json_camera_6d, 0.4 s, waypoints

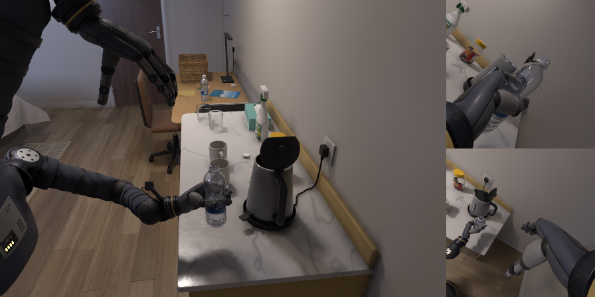R -152 -91 530, 0 88 48, 99 -5 10, 96, tips 15 -12 123, 21 106 124, 4 106 125, -13 107 122, -28 104 102. L 2 142 829, 85 18 -50, -49 62 -61, 14, tips 21 -36 123, 20 -73 124, 0 -56 128, -13 -58 120, -28 -66 109. Camera 697, 0 -88 -48
{"right": {"position": [-0.152, -0.091, 0.530], "rotation": [-0.111, -0.479, 0.871, 0.994, -0.053, 0.097], "gripper": 0.096, "thumb": [0.015, -0.012, 0.123], "index": [0.021, 0.106, 0.124], "middle": [0.004, 0.106, 0.125], "ring": [-0.013, 0.107, 0.122], "little": [-0.028, 0.104, 0.102]}, "left": {"position": [0.002, 0.142, 0.829], "rotation": [-0.204, -0.762, -0.614, -0.490, 0.623, -0.610], "gripper": 0.014, "thumb": [0.021, -0.036, 0.123], "index": [0.020, -0.073, 0.124], "middle": [0.000, -0.056, 0.128], "ring": [-0.013, -0.058, 0.120], "little": [-0.028, -0.066, 0.109]}}

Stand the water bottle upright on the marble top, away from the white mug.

{"right": {"position": [-0.153, -0.091, 0.530], "rotation": [-0.111, -0.478, 0.871, 0.994, -0.054, 0.096], "gripper": 0.096, "thumb": [0.015, -0.012, 0.123], "index": [0.021, 0.106, 0.124], "middle": [0.004, 0.106, 0.125], "ring": [-0.013, 0.107, 0.122], "little": [-0.028, 0.104, 0.102]}, "left": {"position": [0.002, 0.200, 0.824], "rotation": [-0.197, -0.762, -0.617, -0.501, 0.620, -0.604], "gripper": 0.000, "thumb": [0.019, -0.063, 0.112], "index": [0.021, -0.070, 0.124], "middle": [0.005, -0.038, 0.120], "ring": [-0.012, -0.058, 0.119], "little": [-0.027, -0.065, 0.109]}}
